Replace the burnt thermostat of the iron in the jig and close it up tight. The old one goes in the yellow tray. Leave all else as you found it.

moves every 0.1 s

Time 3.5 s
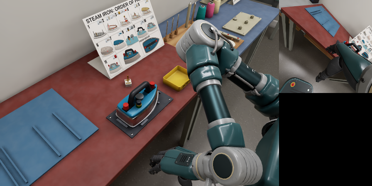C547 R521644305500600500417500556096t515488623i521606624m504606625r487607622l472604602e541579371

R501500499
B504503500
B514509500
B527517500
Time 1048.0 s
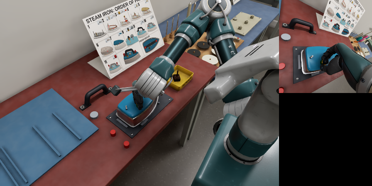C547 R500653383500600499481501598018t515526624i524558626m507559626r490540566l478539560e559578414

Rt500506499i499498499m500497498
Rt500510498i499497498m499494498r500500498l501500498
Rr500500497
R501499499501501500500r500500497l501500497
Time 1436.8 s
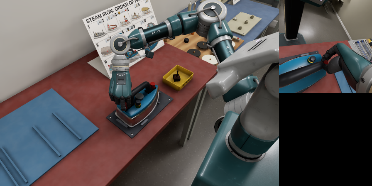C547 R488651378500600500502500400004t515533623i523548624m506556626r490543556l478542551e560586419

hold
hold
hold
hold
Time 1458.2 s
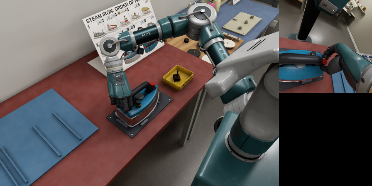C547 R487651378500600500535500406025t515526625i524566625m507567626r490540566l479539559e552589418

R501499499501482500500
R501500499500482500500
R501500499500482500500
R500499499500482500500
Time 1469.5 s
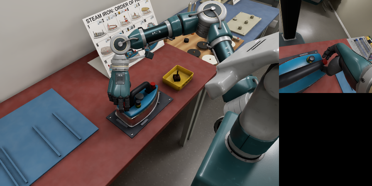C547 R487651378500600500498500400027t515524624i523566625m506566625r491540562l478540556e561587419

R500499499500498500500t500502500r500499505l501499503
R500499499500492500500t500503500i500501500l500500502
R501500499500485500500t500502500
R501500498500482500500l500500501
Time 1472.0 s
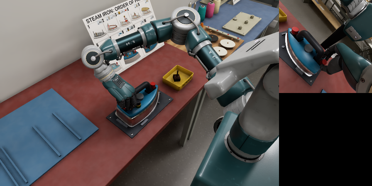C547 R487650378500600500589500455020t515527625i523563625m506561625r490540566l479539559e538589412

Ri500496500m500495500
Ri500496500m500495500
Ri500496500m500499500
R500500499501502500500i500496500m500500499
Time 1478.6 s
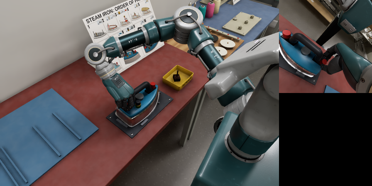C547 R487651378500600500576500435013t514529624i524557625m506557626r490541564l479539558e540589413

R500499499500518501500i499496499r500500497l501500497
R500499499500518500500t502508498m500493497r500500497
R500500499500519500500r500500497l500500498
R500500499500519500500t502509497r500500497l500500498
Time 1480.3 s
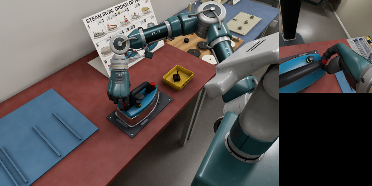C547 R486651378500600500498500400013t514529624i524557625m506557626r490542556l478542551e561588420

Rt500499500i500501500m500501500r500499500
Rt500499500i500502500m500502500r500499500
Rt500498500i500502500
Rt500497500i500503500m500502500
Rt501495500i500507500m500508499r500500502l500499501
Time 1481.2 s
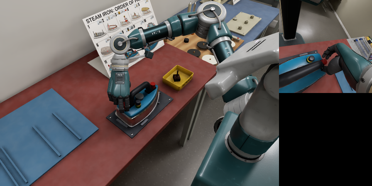C547 R487651378500600500498500400026t515526625i524567625m506568626r490540563l479539557e561588420

R500499499501491500500m500499500r500500504
R500500499500484500500r500500502
R500500499500482500500l500500501
R500499499500481500500r500500501
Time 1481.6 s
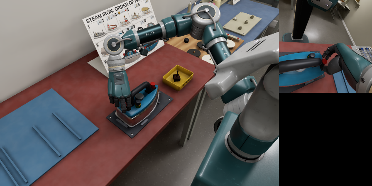C547 R486651379500600500521500402025t515527625i524567625m506567626r490540566l479539559e556589419

R501500498500481500500
R501500498500482500500
R501500499501482500500e485498494
R500499499501482500500
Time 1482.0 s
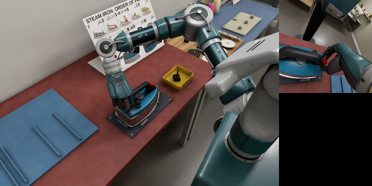C547 R487651379499600500547501412025t515527625i524567625m506567626r490540566l479539560e549589417

R500499498500481500500
R500500498500481500500
R501500499501482500500
R501499499501482500500
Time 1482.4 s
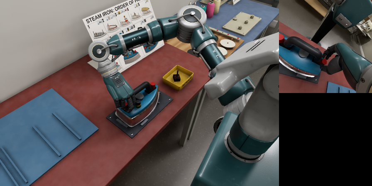C547 R487651378499600500570501429025t515527625i524567625m506567626r490540566l479539560e543589414

R501500499500482499500
R501500499500482499500
R501499499500481500500
R501499498500484500500
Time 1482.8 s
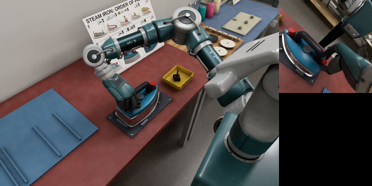C547 R487650379500600500587500451026t515526625i524567625m506567626r490540566l479539560e539589412

R500500499501491500500
R500500499
hold
hold
Rt500505500i500496500m500496500
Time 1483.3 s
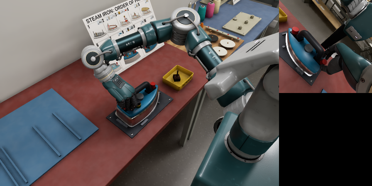C547 R487651379500600500589501455025t515527625i524566625m506567626r490540566l479539560e538589411

Rt500506500i500495500m500494500
Rt500501500i500495500m500494500
Ri500495500m500494500
Ri500495500m500494500
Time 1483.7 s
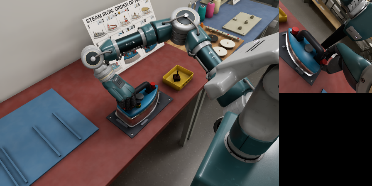C547 R487651379500600500589501455017t515528625i524560626m506559626r490540566l479539560e538589411

Ri500494500m500494500
Ri500494500m500494500
Ri500494500m500499500
Rt500507499i499498499m500497498
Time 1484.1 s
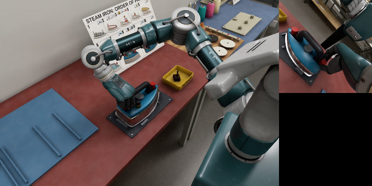C547 R487650378499600500589501455013t516527625i525554626m506555626r490540566l478539560e538589411

Rt500512497i498495498m500494497r500500498l501500498
Rt500513497i498496498r500500497
Rm500494497r500500497l501500497
R501500499500502500500t501511497i499495498m499493497r500500497
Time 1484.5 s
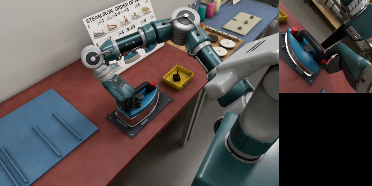C547 R487651378500600500589500454008t515531624i523553625m507555626r490540563l479539557e537589411

R501500499500509500500t501512497r500500497l500500498
R500500499500516500500t501511497i499496498r500500497l500500498e507498504
R500500499501518500500t501509498i499498499m500494498r500500497l500500498
R500500499501518500500t502510497i499497499m500494497r500501497l500501498
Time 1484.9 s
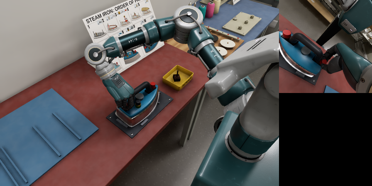C547 R487651378500600500577500436008t514531624i523553625m506555626r490540560l479540554e540589413

R500500499500519500500t502511497i499496499m500493497r500501497l500501498
R500500499500519501500t502512496m500492496l500501498
R500500499500519501500t502512497i499495498r500501498l500501498
R500500499500519500500
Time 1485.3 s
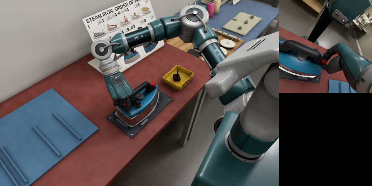C547 R487651378500600500556500417007t514532624i523553625m507556626r490541557l479541552e546589416

R500500499501518500500m499492496r499501499l500501499
R500500499501518500500
R501500500500519500500
R501500500500519500500t503512497m499491496r500501499e516497504
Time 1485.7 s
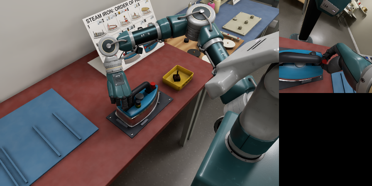C547 R487651378500600500531500405007t514532624i523553625m506556626r490542556l478542551e552589418

R501499499500519500500
R501499499501518500500
R500500499501518500500
R500500499500516500500
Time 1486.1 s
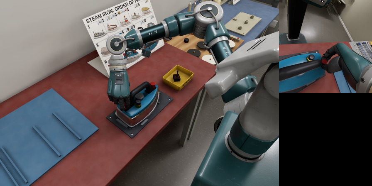C547 R486651378500600500504500400007t514532624i523553625m506555626r490542556l478542551e558588419

R501499499500510500500
Rt504511496r500501500
hold
hold
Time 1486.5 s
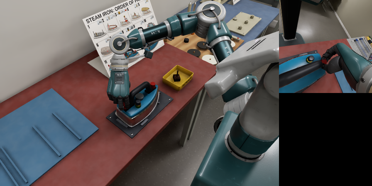C547 R486651378500600500498500400007t515532624i523553625m506555626r490543556l478542551e560588420

Rt502507498i499497499m500494497
Rt500502500i500499500m500499500
Rt500499500i500501500m500501500
Rt500499500i500501500m500502500
R501500499t500498500i500502500m500503500
Rt500498500i500503500m500503500
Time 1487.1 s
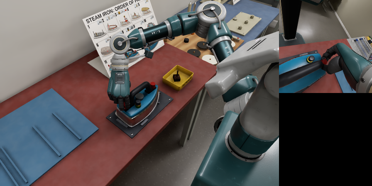C547 R487651378500600500498500400012t514530624i524555625m506558626r490543556l478542551e561588420

Rt500494500i500509500m500509500r500499502l500499501
Ri500510500m500509499r500498505l500500503
Rt501497500i500508500r500499504l500499503
Rt501501500r500499506l501498506
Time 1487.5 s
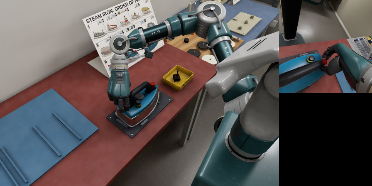C547 R487651378501600500498500400027t515525624i524566625m506567625r490542560l478541554e561588420

R500499499500498501500m501500500r500499505
R500499498500491501500r500499505l501499504
R500500498500484500500t500501500
R500500498501481500500
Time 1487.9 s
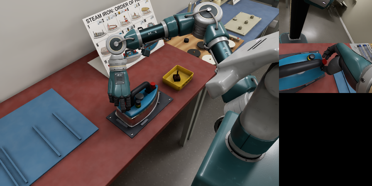C547 R486651378500600500515500401025t515526624i524566625m507567626r490540566l479539559e558588419

R501500499501481500500
R501499499500482500500
R501499499500482500500
R501500498500482499500
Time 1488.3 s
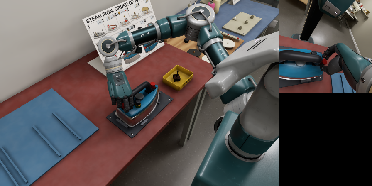C547 R487651378500600500541500409025t515527624i524566625m507567626r490540566l479539559e551589418

R500500498500482500500
R500500498501481500500e485498493
R501500499501481500500
R500500499500482500500
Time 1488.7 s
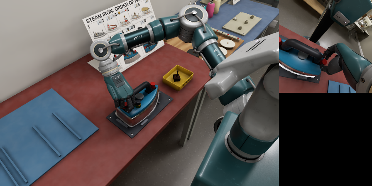C547 R487651378499600500565501424025t515527624i524566625m507567626r490540566l479539559e545589415

R500500499500482500500
R501500499501482500500
R501499498501481500500
R501499498500481500500
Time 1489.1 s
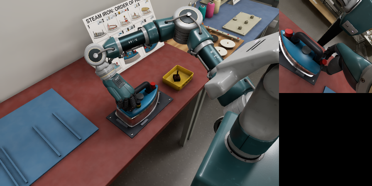C547 R487651378499600500584501445025t515527624i524566625m507567626r490540566l479539559e540589413

R500499499500484499500
hold
R500500499501498500500
hold
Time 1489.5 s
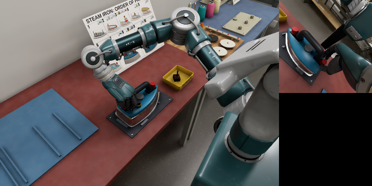C547 R487651379499600500589501455025t515527624i524566625m507567626r490540566l479539559e537589412

hold
R500500498500500500500t500503500i500496500m500495500
Rt500505500i500495500m500494500
Ri500495500m500494500
Rt500499500i500495500m500494500
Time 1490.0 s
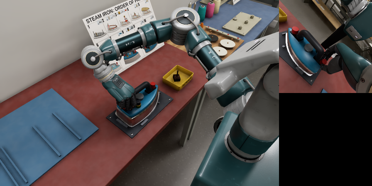C547 R487651379499600500589501455017t515529625i524562625m507561626r490540566l479539559e537589411

Ri500495500m500494500
Ri500495500m500499500
R501499499500502500500i500494500
R500499499500509500500t500505499i500499499m499496498
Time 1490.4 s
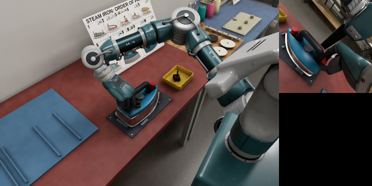C547 R487651378500600500589500454016t515527625i524557626m507559626r490540566l479539559e538589412

R500500499500516500500t500510498i499497498m499493498r500500498l500500499
R500500499500518500500t500507499r500500497l501500497e510498505
R501499499500518500500t501506499r500500497
R501499499500519500500t502507499i499497500m500495498r500500497l500500498
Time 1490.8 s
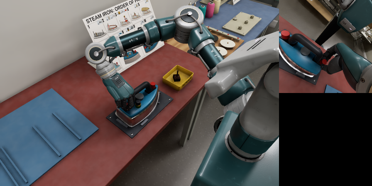C547 R487651378500600500574500433012t514529624i524555625m506556626r490540563l479539557e541589414

R500500499500519500500t502509498i499497499r500500497l500500498
R500500499500518500500m500494498r500500497l500500498
R500500499500518500500t502510497m500494497r500500497l501501498
R500500499500519500500t502511497i499496499m500493497r500501497l501501498
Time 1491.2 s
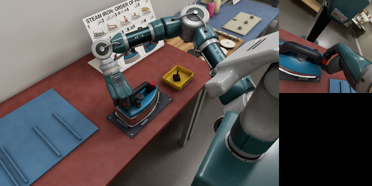C547 R487651378500600500553500415011t514530624i523555625m506557626r490540560l479540554e547589416

R501500499500519501500l500501498
R501500499501518501500r500501498
R501500499501518500500t503511497m499492496l500501498
R500500499500519500500r499501498l500501499
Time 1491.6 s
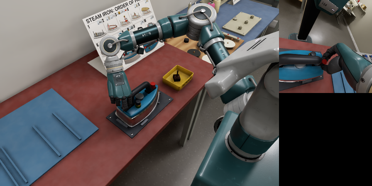C547 R487651378500600501528501404011t514530624i523555625m506557626r490541557l479541552e553589418

R500500499500519500500e516497503
R501500499500518500500
R501500499500516500500
R501500499500509500500
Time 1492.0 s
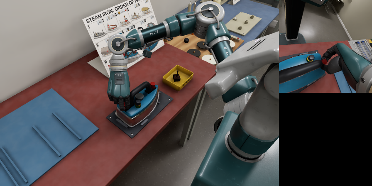C547 R486651378500600500501500400011t515530624i523555625m506556626r490542556l478542551e560588420

hold
hold
R501500499501500500500t501507498i500497499m500495498r500501500
Rt500502500i500499500m500499500r500501500
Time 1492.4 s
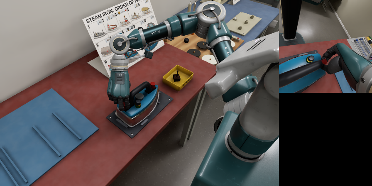C547 R486651378500600500498500400011t515530624i523555625m506556626r490542556l478542551e561588420

Rt500499500i500501500m500501500r500499500
Rt500499500i499502500m500501500r500499500
Rt500498500i500502500m500502500
R501500499t501498500i500503500m500502500
Rt501495500i500509500m500509500r500500502l500499501
